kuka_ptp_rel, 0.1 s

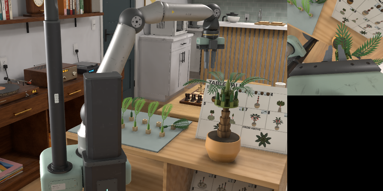R joints 78 18 -5 74 -2 88 -74, 107 -511 379, -5 -1 -100, -14 -99 1, 17. Torso joints 515. Base. Camera -1272 202 686, 92 -28 -28, -28 -96 2

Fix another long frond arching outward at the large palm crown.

PTP_REL {A1 -2.26, A2 -0.03, A3 0.37, A4 1.05, A5 -0.13, A6 -0.34, A7 4.19}
GRIP(25.6)
